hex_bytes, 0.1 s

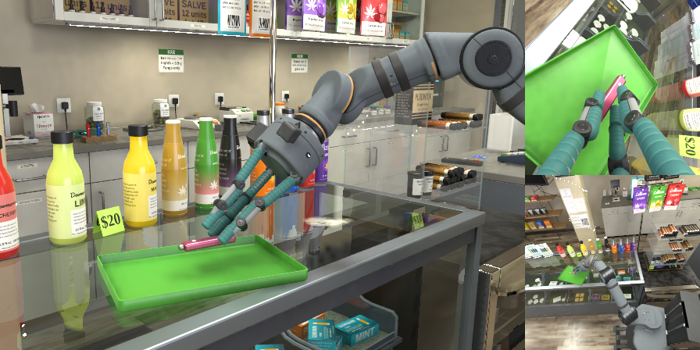R -64 239 783, -64 64 -41, -55 -76 -34, 21. Base. Camera 442, 0 19 98, 100 -1 0

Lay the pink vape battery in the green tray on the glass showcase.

7FF7BB83A800800800ECC800800800
